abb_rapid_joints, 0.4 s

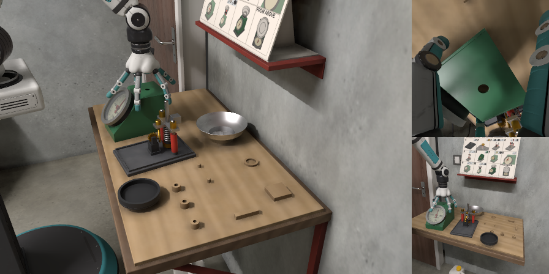R joints 22 15 121 0 43 72, 465 -163 122, 0 0 -100, -6 -100 0, 156, tips 0 -86 147, 113 -37 129, 51 70 147, -51 70 147, -110 -35 132. Torso joints 685. Base. Camera 55 -1219 604, 45 74 -50, 85 -52 -1
MoveAbsJ [22.0,15.3,121.4,0.1,43.4,71.7], vmax, fine, tool0;
g_MoveTo 156.5;
Set_thumb [0.0,-86.2,147.1];
Set_index [112.9,-36.6,129.1];
Set_middle [50.7,69.6,147.3];
Set_ring [-50.9,69.7,147.2];
Set_little [-110.2,-35.5,131.7];
Set_torso [684.5];
Set_base [0.0,0.0,0.0];

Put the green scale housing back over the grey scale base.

g_MoveTo 119.9;
Set_thumb [0.0,-73.1,146.6];
Set_index [113.4,-37.2,128.4];
Set_middle [41.2,56.7,146.7];
Set_ring [-41.5,56.7,146.7];
Set_little [-113.1,-36.4,128.8];
Set_base [0.0,0.1,0.0];
